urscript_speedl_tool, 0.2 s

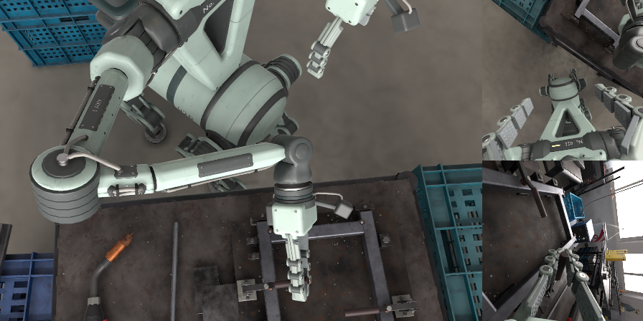R 103 773 38, 9 49 -87, -45 -76 -47, 11. L 157 591 405, 0 100 0, -63 0 -77, 116. Camera 919, 0 94 33, 100 0 0

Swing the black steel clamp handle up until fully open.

speedl(in_tool([-0.016, 0.061, -0.021, 0.15, 0.24, 0.49]), a=5) # right
rq_move(255) # right
speedl(in_tool([0.000, 0.000, 0.000, 0.00, 0.00, 0.00]), a=5) # left
rq_move(0) # left
